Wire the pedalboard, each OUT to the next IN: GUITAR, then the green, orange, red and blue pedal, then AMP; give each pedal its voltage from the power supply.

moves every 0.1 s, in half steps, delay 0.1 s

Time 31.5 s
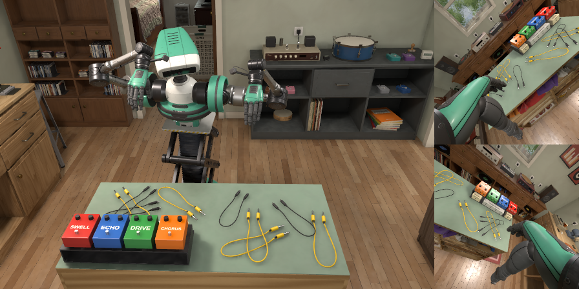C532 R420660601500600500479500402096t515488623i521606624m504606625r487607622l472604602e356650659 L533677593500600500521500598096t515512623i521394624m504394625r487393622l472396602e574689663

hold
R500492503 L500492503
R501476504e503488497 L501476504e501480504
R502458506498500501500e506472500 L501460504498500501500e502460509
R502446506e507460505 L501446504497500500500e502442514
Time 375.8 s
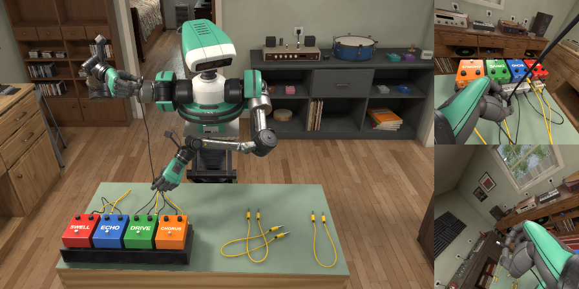C532 R440608518597525496495500400000t519535606i520555608m507545562r490543556l478541551e372648608 L437710518429570510505491600000t515465625i516442626m506457574r490460566l479461560e546700573

Lt501486495i502514494l501500497
Li502512495m500500497r500500497
Lt501485495i502513495m500500497r500500497l501499498
Lm500500497l500500498
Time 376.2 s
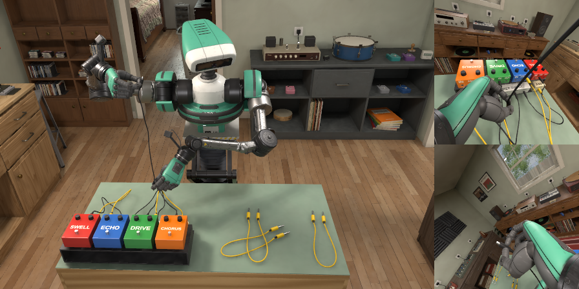C532 R440608518597525496495500400000t519535606i520555608m507545562r490543556l478541551e372648608 L437710518429570510505491600000t515464624i516444625m506457571r490460563l479461557e546700573

Lt502486495m500500497r500500497l500500498
Lt501490497i501509497m500500497r500500497l500500498
Lt501494498i501505498m500500497l500499498
Li501506498m500500497r500499498l500499498
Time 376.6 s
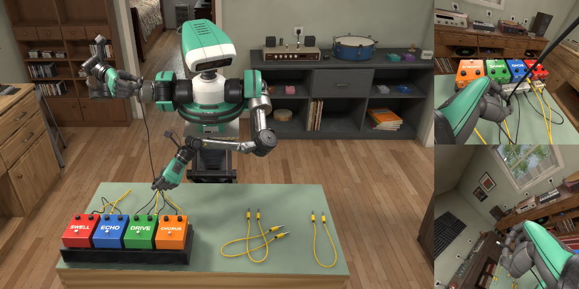C532 R440608518597525496495500400000t519535606i520555608m507545562r490543556l478541551e372648608 L437710518429570510505491600000t515464624i516443625m506456567r490460559l479460553e546700573

Lt501496499i501505499m500500499r500499499
Lt500498500i500502500m500500501r500500501l500500501
Lt499500500i500500499
Lt500501500i500499500l500501501
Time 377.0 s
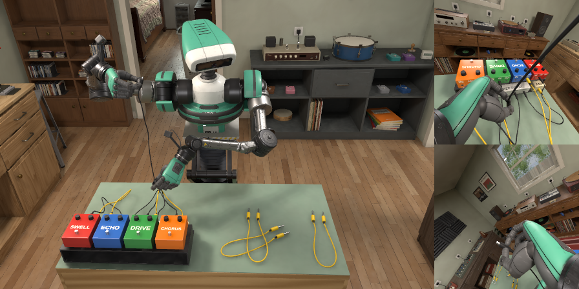C532 R440608518597525496495500400000t519535606i520555608m507545562r490543556l478541551e372648608 L437710518429570510505491600001t515465625i516442626m506456566r490460559l478460553e546700573

Lt500501500i500498500
Lt500502500i499498500
Lt500505500i499494500m500500501r500500501l501500501
Lt500511500i499489500m500500502r500500502l501500503
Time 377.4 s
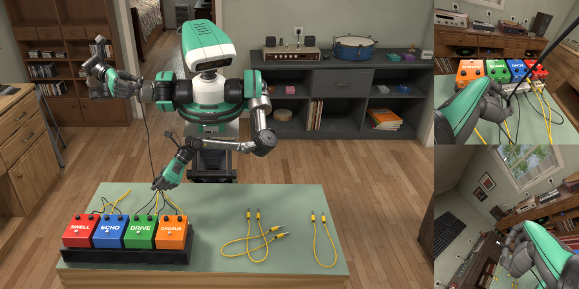C532 R440608518597525496495500400000t519535606i520555608m507545562r490543556l478541551e372648608 L437710518429570510505491600004t515467625i516440625m506456567r490460559l478460554e546700573

Li499489500m500499504l500500504
Lt500507500i500493500r500500502l500501504
Lm500500502r500500502l500500502
Lm500500502r500500502l500500502
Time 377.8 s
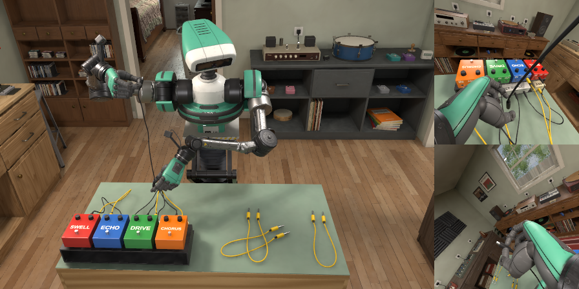C532 R440608518597525496495500400000t519535606i520555608m507545562r490543556l478541551e372648608 L437710518429570510505491600020t515477625i515429626m506455571r490460562l479461558e546700573

Lt501494500i500503500m500501504r500500504
L503500500t500488500i500509500m500501503
L506500500t500497500i500502500r500500502
L506500500t501494498i501507498m500500499r500500499l501500499
L506500500t500504500i500499500m499500500r499500500l501500500
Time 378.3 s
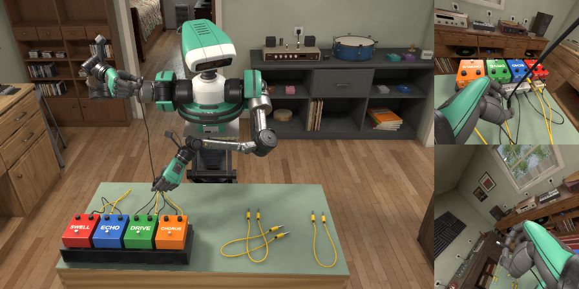C532 R440608518597525496495500400000t519535606i520555608m507545562r490543556l478541551e372648608 L437710518429570509505491600010t515470625i515434626m506457574r490460566l478461560e547700573

L506500500i499498500
L506500500t500507501i499495501m500500501
L506502500t500505500i499495500
L504502502t500502500i500498500
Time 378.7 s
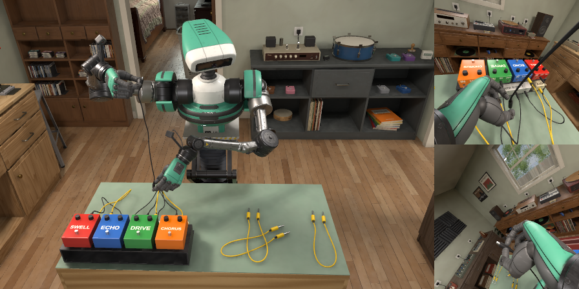C532 R440608518597525496495500400000t519535606i520555608m507545562r490543556l478541551e372648608 L438710518429570510505491600015t515475625i515432625m506457574r490460566l479461560e548700573

L498500501t500503500i500497500
L493498501t500502500
hold
L498498501
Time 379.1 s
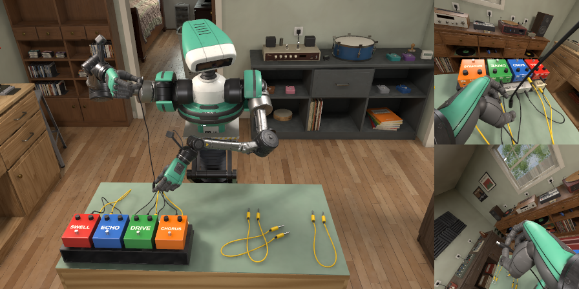C532 R440608518597525496495500400000t519535606i520555608m507545562r490543556l478541551e372648608 L438710518429570510505491599020t515478624i515429625m506457575r490460566l479461560e547700573

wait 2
Lt500498500i500502500
Lt500495499i500505499m500500499r500500499
Lt500497500i500502500m500500499r501500500
Li500501500
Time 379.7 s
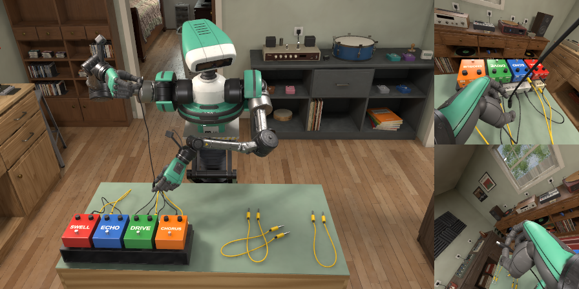C532 R440608518597525496495500400000t519535606i520555608m507545562r490543556l478541551e372648608 L438710518429570510505491600017t515476624i515430625m506457574r490460566l479461560e547700573

Lt501495499i501505499m500500499r500500499l500500499
Lt500501500i500501500m500500501r499500500l500501500
Lt500496499i500504499m500500501r500500499l500500499
Lt500500501i499499501r500500501l500500501
Lt500498500i500502500r500499500l500499500
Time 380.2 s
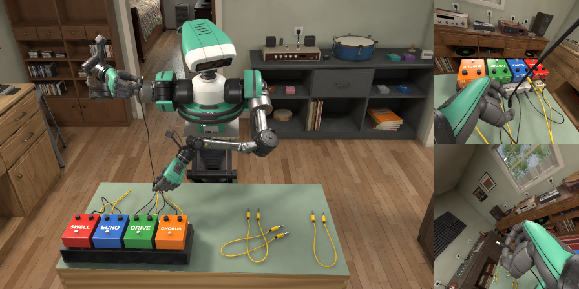C532 R440608518597525496495500400000t519535606i520555608m507545562r490543556l478541551e372648608 L438710518429570510505491600011t515472624i516434625m506457574r490460565l479461559e547700573

Lt501493498i501507498m500500497r500499498l500500498
Lt500499500i500502500m500499500r500499500l501500500
L498498501t500496499i500504499m500500499r500500499l501500500
Lt499503501i499497501m500500502r500500501l500500501
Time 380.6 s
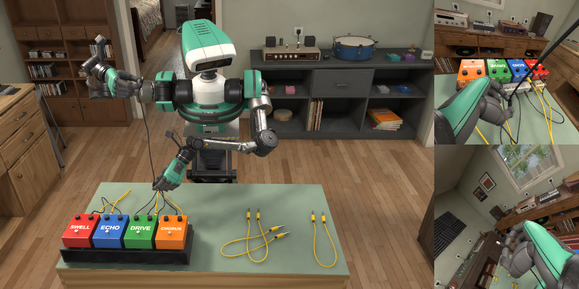C532 R440608518597525496495500400000t519535606i520555608m507545562r490543556l478541551e372648608 L438710518429570510505491600007t516469623i516437625m506456573r490459565l479461559e547700573

Lt500496499i500503499m499500500
Lt499503501i499498501m500500501
Lt500503501m500500501
hold
Li500499500
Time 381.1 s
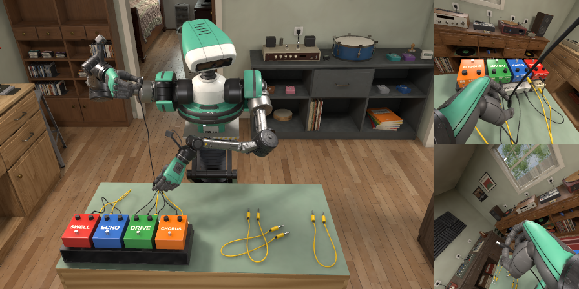C532 R440608518597525496495500400000t519535606i520555608m507545562r490543556l478541551e372648608 L438710518429570510505491600010t515471624i515436625m506457574r490459566l478461559e547700573

hold
Lt500497500i500503500
Lt500495500i500504500
Lt500495500i501505500
Lt500495500i501505500
Lt500496500i501505500
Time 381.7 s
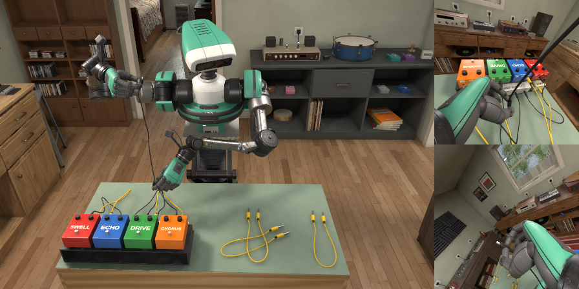C532 R440608518597525496495500400000t519535606i520555608m507545562r490543556l478541551e372648608 L438710518429570510505491600004t515467624i516439625m506457574r490459566l478461559e547700573

Lt500496500i500505500
Lt500497499i500503499
Lt501492497i501508497m500500498r500500498l501500499
Lt501486495i502513495m500500497r500500497l501500497
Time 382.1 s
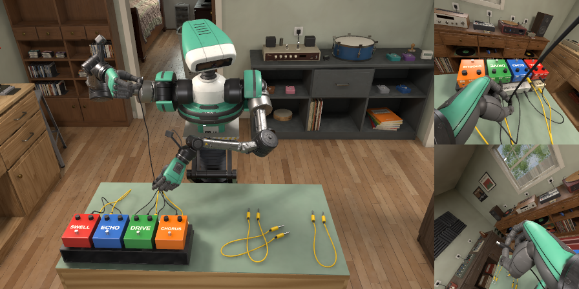C532 R440608518597525496495500400000t519535606i520555608m507545562r490543556l478541551e372648608 L438710518429570510505491600000t515465625i516442626m506457574r490459565l478461559e547700573

Lt501486495i502513495m500500497
Lt501486495i502514495m500500497r500500497l501500497
Lm500500497r500500497
Lm500500497l500500498
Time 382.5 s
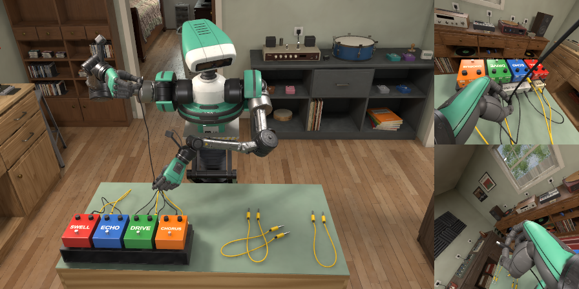C532 R440608518597525496495500400000t519535606i520555608m507545562r490543556l478541551e372648608 L438710518429570510505491600000t515463624i516443625m506456570r490460562l479461556e547700573

Lm500500497r500500497l500500498
hold
Lm500500497r500499497l500499498
Lt501491497i502510496m500500497
R501502502 Lt500494499i501506498m500500497
R515514505500500503500 Lm500499498r499498500l500499499
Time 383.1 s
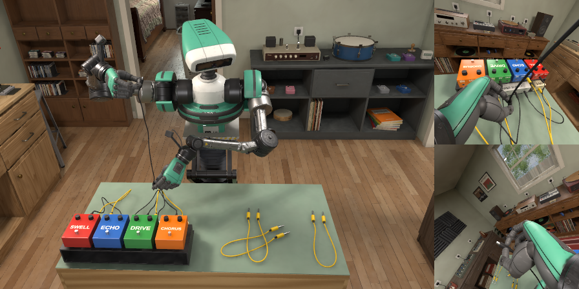C532 R440608518597525496495500400000t519535606i520555608m507545562r490543556l478541551e372648609 L438710518429570510505491600000t515464624i516443625m507456565r490459557l479460552e547700573

R530532511501500504500 L503498500m500499500r499499500l500499500
R545552516501500507500 L508492501499504496500t501493498m500500501
R555568519501500510500e489508518 L517484501499510490500
R558578522501500510500 L535468501496520477500
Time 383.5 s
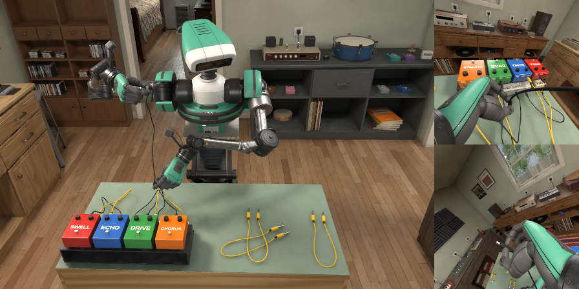C532 R449619521595530496495500400000t519535606i520555608m507545562r490543556l478541551e370650611 L439709518432572512508491599000t515464625i516443625m507456565r490458557l478459552e548698573

R554580520501500510500 L552452503493528467500
R540570516501500510500 L560442506489536459500t501492498i501507498r500500501
R525552511501498507500 L563440507489538457500t501491497i502508497m500500499r500499500
R512540505501498504500 L565438508487538456500t501490497i502510497r500499499
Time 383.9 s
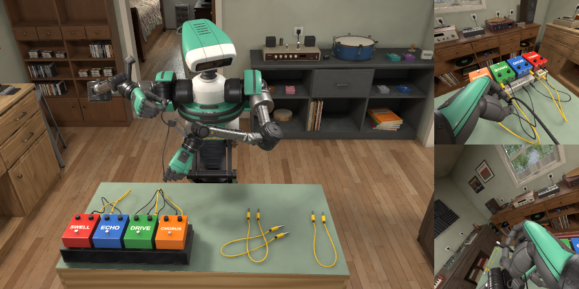C532 R457634524593536496496500400000t519535606i520555608m507545562r490543556l478541551e368653613 L453698519458589519529493596000t515464625i516443625m507456565r490458558l478459552e552686568

R506534500501500504500 L565440508482540457500t501488496i502511496l500500499
R504532502 L566440507478540458500t501487495i501513495m500499499
R504532502500500503500 L566440507476538460500t502486495i502514495r500500499
R503532503500500506500 L565442508473538462500e527442501
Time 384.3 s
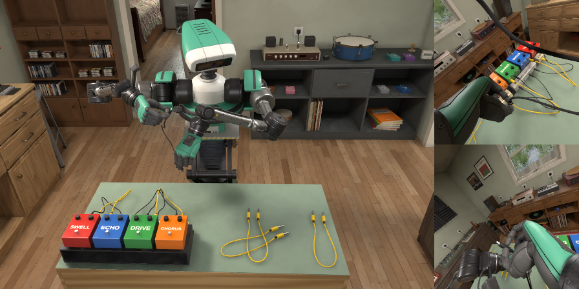C532 R458640524592538496495501400000t519535606i520555608m507545562r490543556l478541551e368655614 L466688520487598513550495587000t515463624i516443625m507455564r490457557l478459551e555676567

R503530503 L566442510472540464500m500500499
R503530500500500503500 L567444511469538466500t501486495
R503532500501500504500 L567446511467538468500
R504532502501500504500 L568448513464538470500
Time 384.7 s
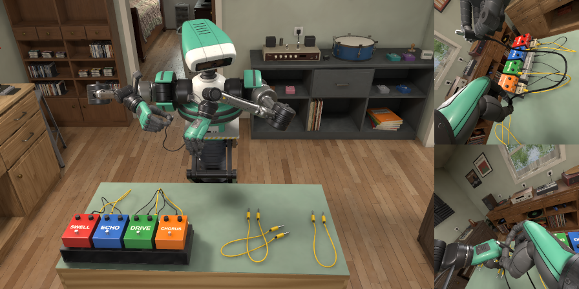C532 R459647524591541496496500400000t519535606i520555608m507545562r490543556l478541551e367656615 L481676522514599491571497570000t515463624i517443626m507455563r490457556l478459551e562666568

R504530502500500503500 L570448514464538473500
R504530502500500503500e500498506 L574448516462538477500
R504530502500500506500e498498504 L575448515461538478500
R505530503 L577450513459538482500
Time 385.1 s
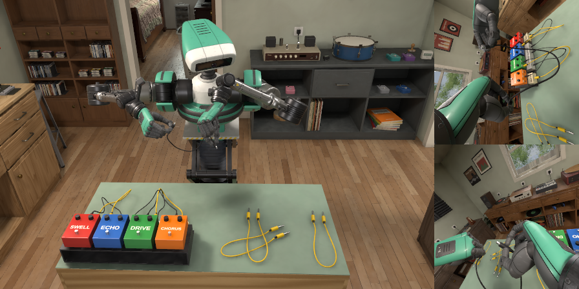C532 R460654525590543496495500400000t519535606i520555608m507545562r490543556l478541551e366657615 L497664523525587458588498548000t515463624i517443626m507455563r490457556l478459551e575662573

R504532502501500504500 L576450512459538485500t502488496i501512495l500499500
R504528502 L567454511461534488500t502490497i501510496
R503524503500500503500 L557460512464530491500t502488496i501511496
R501520502 L547468510471524493500t501490497i501510497
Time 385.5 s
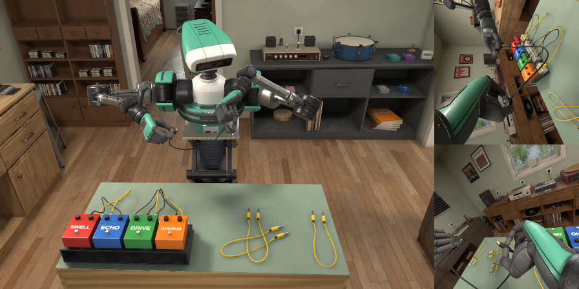C532 R461660525589545496495500400000t519535606i520555608m507545562r490543556l478541551e366658616 L512653525518568429597500524000t516463624i516443625m507455563r490457556l478458551e591664583

R501516502500500503500 L536476506479518497500t501491497i501509497e543506545
L520488502489510499500t501494498i501506498m500500501
L507496499r500500501l501501501
Lm500501502
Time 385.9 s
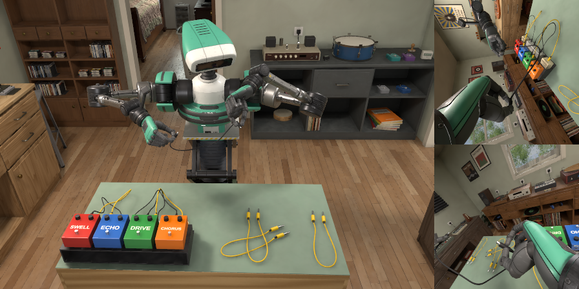C532 R461663525588547496495500400000t519535606i520555608m507545562r490543556l478541551e366659616 L518649526511557418599500513000t516464624i516443626m507455563r490457556l478458551e600665592

R497500500
hold
hold
R500500500
hold
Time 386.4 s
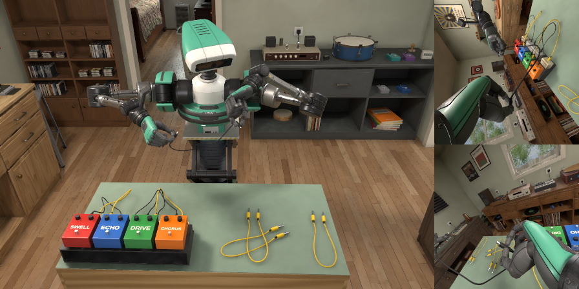C532 R460663525588547496495500400000t519535606i520555608m507545562r490543556l478541551e366659616 L518649526511557419599500513000t516464624i516442626m507456564r490457557l478459552e600665592

hold
R498500501
hold
Lt499494499i501507498m500500501r500501501l501500501
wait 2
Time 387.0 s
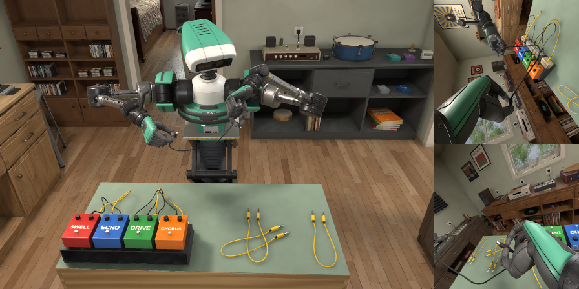C532 R460664525588547496495500400000t519535606i520555608m507545562r490543556l478541551e366659616 L518649525511557419599500513000t516464624i516442626m507456565r490458557l478459552e600665592

hold
hold
hold
hold
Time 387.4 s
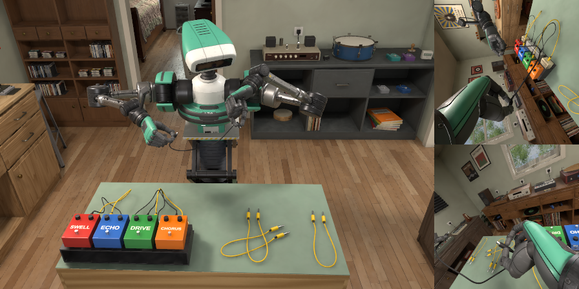C532 R460664525588547496495500400000t519535606i520555608m507545562r490543556l478541551e366659616 L518649525511557419599500513000t515464625i516443626m507456565r490458558l479459553e600665592

hold
hold
hold
hold
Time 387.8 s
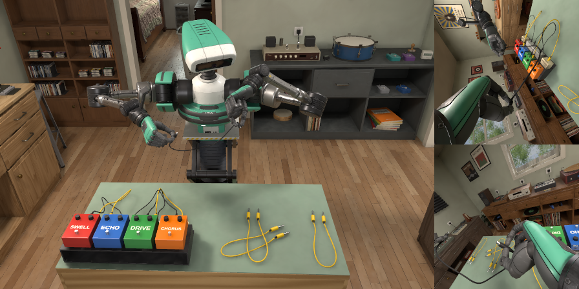C532 R460664525588547496495500400000t519535606i520555608m507545562r490543556l478541551e366659616 L518649525511557419599500513000t515464625i516443626m507456565r490458558l479459553e600665592

hold
hold
hold
hold
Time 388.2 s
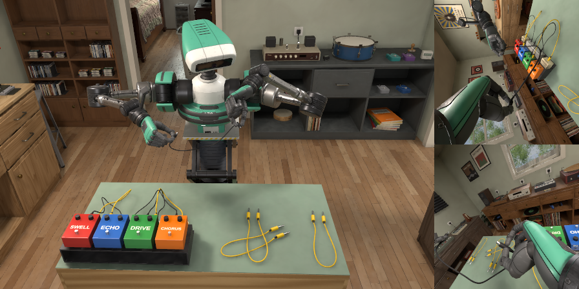C532 R460664525588547496495500400000t519535606i520555608m507545562r490543556l478541551e366659616 L518649525511557419599500513000t515464625i516443626m507456565r490458558l479459553e600665592

hold
hold
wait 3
Rt501507497
hold
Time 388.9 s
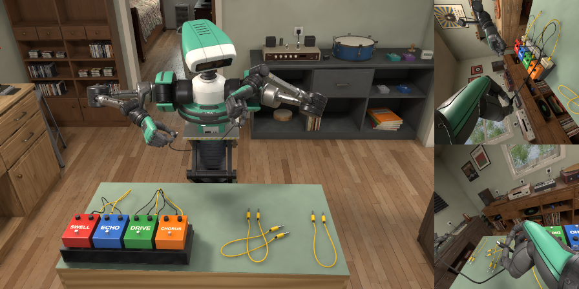C532 R460664525588547496495500400000t519535606i520555608m507545562r490543556l478541551e366659616 L518649525511557419599500513000t515464625i516443626m507456565r490458558l479459553e600665592

hold
hold
hold
hold
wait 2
